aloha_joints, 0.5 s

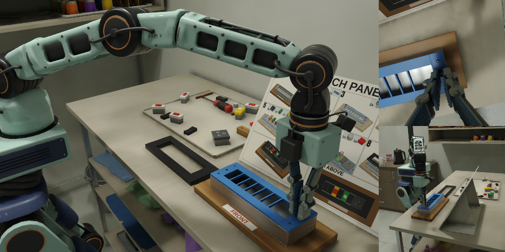R joints 56 68 -9 36 9 77 -61, 396 -590 93, 1 0 -100, -1 -100 0, 8. Torso joints 379. Base. Camera -70 -933 545, 49 76 -44, 82 -56 -6
[0.970, 1.182, -0.161, 0.625, 0.163, 1.340, -1.060, 0.06, 0.379, 0.000, 0.000, 0.000]

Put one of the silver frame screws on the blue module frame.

[0.969, 1.184, -0.160, 0.635, 0.162, 1.328, -1.060, 0.05, 0.379, 0.000, 0.000, 0.000]
